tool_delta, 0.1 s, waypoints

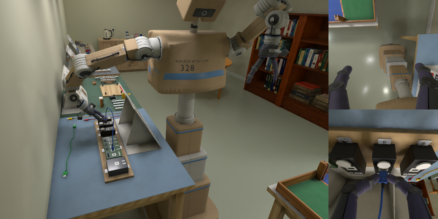R -341 633 1159, 65 72 26, -36 -1 93, 11, tips 0 -15 145, 0 13 146. L 434 255 887, 0 100 0, -93 0 -36, 126, tips 0 75 146, 0 -74 147. Base. Camera 705, 2 43 90, 100 -4 0

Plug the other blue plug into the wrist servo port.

R504500504500501499489t500517493i500475488 L500500500500500500500 B500500500
